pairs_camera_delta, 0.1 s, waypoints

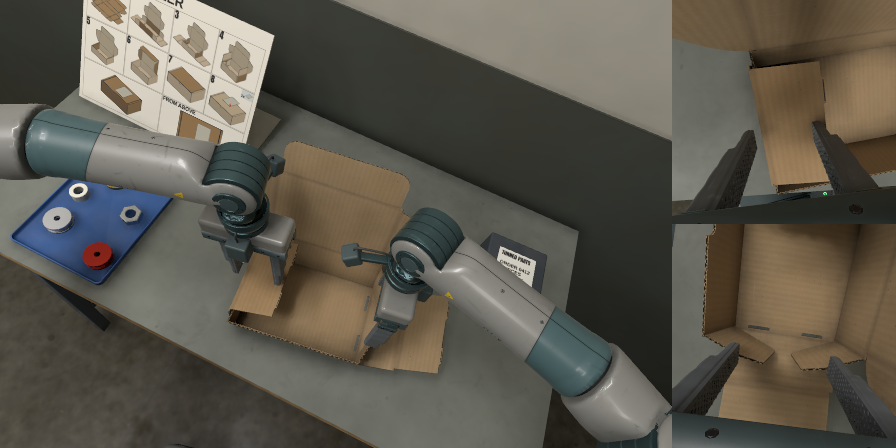R 76 151 759, -14 49 86, 26 -82 51, 101. L -134 80 747, -5 52 85, 96 27 -10, 64. Camera 806, 14 -49 -86

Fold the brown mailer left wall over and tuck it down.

R: position x=-3 y=+1 z=+5 rotation rx=+0.5 ry=+0.0 rz=+0.2 grip=-7 | L: position x=+1 y=+0 z=+0 rotation rx=-0.2 ry=+0.3 rz=+0.0
